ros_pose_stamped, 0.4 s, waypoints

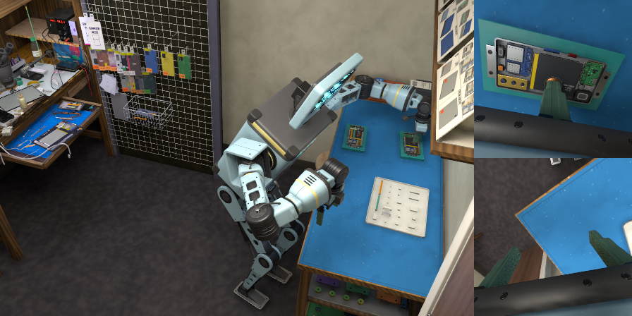R 389 -212 1057, 0 0 -100, 0 100 0, 110. L 433 635 893, 0 0 -100, -41 91 0, 0. Base. Camera 850 -1358 2329, -47 60 -65, 79 61 0
right_pose: {position: {x: 0.3889, y: -0.2122, z: 1.0568}, orientation: {x: 0.000, y: 1.000, z: 0.000, w: 0.001}}
right_gripper: {position: 0.1100}
left_pose: {position: {x: 0.4327, y: 0.6355, z: 0.8932}, orientation: {x: 0.212, y: -0.977, z: -0.001, w: 0.001}}
left_gripper: {position: 0.0000}
base: {forward: 0.0000, left: 0.0000, turn_left: 0.000}

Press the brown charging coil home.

right_pose: {position: {x: 0.3889, y: -0.2124, z: 1.0567}, orientation: {x: 0.000, y: 1.000, z: 0.000, w: 0.000}}
left_pose: {position: {x: 0.4328, y: 0.6355, z: 0.8898}, orientation: {x: 0.212, y: -0.977, z: -0.001, w: 0.001}}
